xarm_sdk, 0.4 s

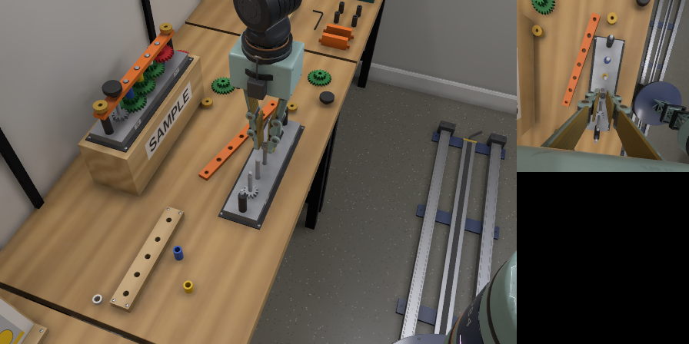R 616 -224 101, 0 0 -100, -100 0 0, 17. Camera 379 448 878, 22 -58 -78, -94 -35 0
arm.set_servo_cartesian([616.0, -223.8, 101.0, 179.9, 0.2, -89.8])
arm.set_gripper_position(81)

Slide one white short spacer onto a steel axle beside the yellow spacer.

arm.set_servo_cartesian([616.2, -223.6, 52.2, 180.1, 0.1, -89.8])
arm.set_gripper_position(1)
